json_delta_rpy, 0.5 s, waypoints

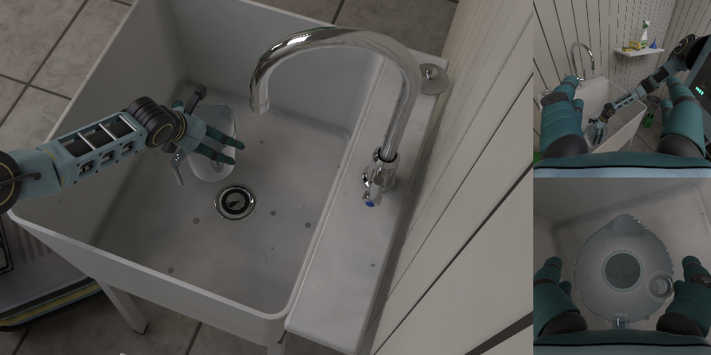R 503 -191 130, 47 25 -85, 47 -88 0, 112, tips 19 -81 121, 19 82 121, -19 81 121, -19 -81 121. L 340 62 683, 2 -100 -7, -100 -3 8, 112, tips 19 66 131, 19 -66 131, -19 -66 131, -19 66 131. Camera 376 -824 1183, 17 41 -89, 92 -40 -1

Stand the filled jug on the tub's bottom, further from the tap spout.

{"right": {"position": {"x": -17.3, "y": -14.3, "z": 70.9}, "rotation": {"roll": 0.6, "pitch": -0.6, "yaw": -0.1}, "thumb": {"thumb_x": -0.1, "thumb_y": 3.3, "thumb_z": 1.3}, "index": {"index_x": 0.0, "index_y": -5.6, "index_z": 3.4}, "middle": {"middle_x": 0.0, "middle_y": -4.9, "middle_z": 3.4}, "ring": {"ring_x": 0.0, "ring_y": 5.1, "ring_z": 3.5}}, "left": {"position": {"x": 0.1, "y": 0.1, "z": 0.0}, "rotation": {"roll": 0.0, "pitch": -0.1, "yaw": 0.0}}}
